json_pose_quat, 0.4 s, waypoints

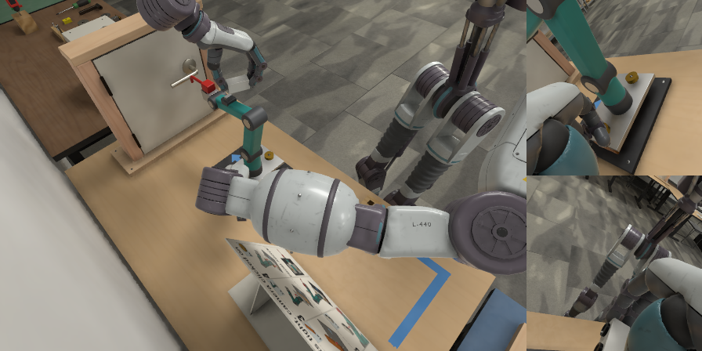R 572 -134 1095, 0 1 -100, -100 5 0, 50, tips 22 22 153, 34 93 154, 9 93 154. L 657 61 862, 0 0 -100, 33 95 0, 29, tips 25 -24 133, 25 -92 135, 9 -55 93. Base. Camera 736 520 1577, -18 -58 -80, -93 38 -6
{"right": {"position": [0.572, -0.134, 1.095], "rotation": [0.005, -0.688, 0.726, 0.005], "gripper": 0.050, "thumb": [0.022, 0.022, 0.153], "index": [0.034, 0.093, 0.154], "middle": [0.009, 0.093, 0.154]}, "left": {"position": [0.657, 0.061, 0.862], "rotation": [0.001, 0.166, 0.986, 0.002], "gripper": 0.029, "thumb": [0.025, -0.024, 0.133], "index": [0.025, -0.092, 0.135], "middle": [0.009, -0.055, 0.093]}, "base": [0.000, 0.000, 0.000]}

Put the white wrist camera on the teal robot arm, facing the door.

{"right": {"position": [0.597, -0.150, 1.087], "rotation": [0.001, -0.814, 0.581, 0.000], "gripper": 0.036, "thumb": [0.024, 0.046, 0.149], "index": [0.032, 0.080, 0.152], "middle": [0.009, 0.081, 0.151]}, "left": {"position": [0.656, 0.061, 0.862], "rotation": [0.007, 0.163, 0.987, -0.001], "gripper": 0.028, "thumb": [0.024, -0.024, 0.133], "index": [0.025, -0.093, 0.135], "middle": [0.009, -0.054, 0.092]}}
